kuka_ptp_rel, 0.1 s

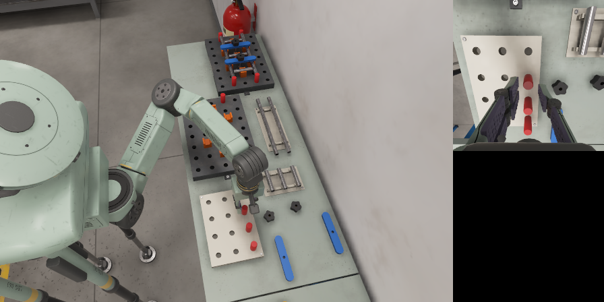R joints -58 111 70 119 62 96 23, 601 -50 89, 0 0 -100, 100 0 0, 33. Torso joints 581. Base. Camera 462 -431 1006, 11 54 -84, 98 -20 0

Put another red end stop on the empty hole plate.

; hold
